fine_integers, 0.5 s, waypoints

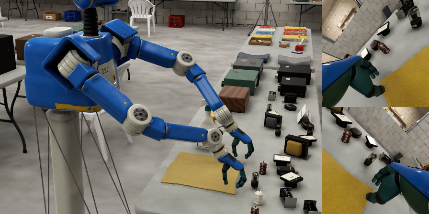R 703 -59 784, -5 0 -100, 100 0 -5, 34, tips 15 22 125, 21 71 125, 4 71 125. L 701 220 784, -5 9 -99, -99 -10 4, 34, tips 15 -23 124, 21 -71 125, 4 -71 125. Base. Camera 909 -1641 1670, -29 90 -33, 95 31 0
70349,-5944,78414,-21969,-21952,548,3384,1511,2210,12481,2102,7074,12512,418,7114,12485,70110,22041,78377,-23023,20762,1490,3368,1545,-2252,12439,2099,-7135,12547,427,-7105,12531,0,0,0

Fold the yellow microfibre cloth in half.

70579,-6008,75595,-21963,-21954,548,3387,1522,2148,12461,2099,7092,12516,419,7131,12490,70281,22015,75719,-23021,20763,1491,3392,1539,-2186,12450,2096,-7087,12556,424,-7072,12486,-7,6,-2
